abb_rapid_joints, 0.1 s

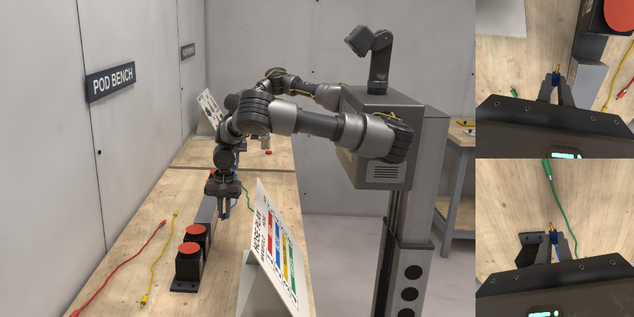R joints 103 44 -121 93 -68 8 40, 541 -384 99, 0 0 -100, -99 -13 0, 13. L joints 105 8 -124 91 -57 14 73, 544 102 100, 0 0 -100, 99 -17 0, 13. Torso joints 832. Base. Camera 430 1339 733, 5 -94 -33, -100 -6 0
T_ROB_R: MoveAbsJ [102.8,44.2,-120.6,92.7,-68.3,7.9,40.2], vmax, fine, tool0;
T_ROB_R: g_MoveTo 13.3;
T_ROB_L: MoveAbsJ [105.0,7.9,-124.5,91.3,-57.3,13.9,73.4], vmax, fine, tool0;
T_ROB_L: g_MoveTo 13.3;
Set_torso [831.7];
Set_base [0.0,0.0,0.0];

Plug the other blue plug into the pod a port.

T_ROB_R: MoveAbsJ [105.0,42.7,-121.0,94.4,-69.1,9.6,39.0], vmax, fine, tool0;
T_ROB_R: g_MoveTo 0.4;
T_ROB_L: MoveAbsJ [107.2,8.3,-125.2,92.4,-56.8,16.0,69.8], vmax, fine, tool0;
T_ROB_L: g_MoveTo 0.0;
Set_torso [835.1];
